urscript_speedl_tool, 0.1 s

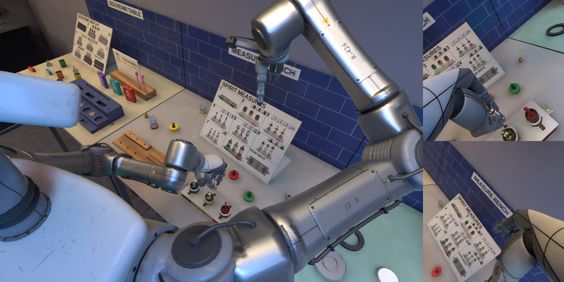R 145 392 589, 0 100 0, 35 0 93, 104, tips 9 -10 133, 25 112 135, 7 113 135, -11 113 131. L 17 722 496, 2 100 -5, -77 -1 -63, 1, tips 16 -38 135, 17 -62 136, 7 -47 77, -11 -44 68. Base. Camera 892, 0 72 70, 100 -1 0

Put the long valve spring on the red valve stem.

speedl(in_tool([0.000, 0.000, 0.000, 0.00, 0.00, 0.00]), a=5) # right
rq_move(0) # right
set_thumb([0.000, 0.000, 0.000]) # right
set_index([0.000, 0.000, 0.000]) # right
set_middle([0.000, 0.000, 0.000]) # right
set_ring([0.000, 0.000, 0.000]) # right
speedl(in_tool([0.169, -0.035, 0.045, 0.00, 0.00, 0.00]), a=5) # left
rq_move(255) # left
set_thumb([0.000, 0.000, 0.000]) # left
set_index([0.000, 0.000, 0.000]) # left
set_middle([0.000, 0.000, 0.000]) # left
set_ring([0.000, 0.000, 0.000]) # left
set_base([0.000, 0.000, 0.00])
